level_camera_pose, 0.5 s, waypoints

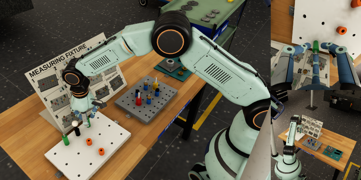R -196 709 574, 0 100 0, -76 0 -65, 34, tips 0 -25 146, 21 12 146, -21 12 146. Base. Camera 1619, 1 69 73, 100 -1 0
R451677393500600500424500435034t500500500i500500500m500500500 B500500500

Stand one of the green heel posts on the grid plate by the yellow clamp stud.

R451678393500600500424500436024t500504500i496498500m504498500
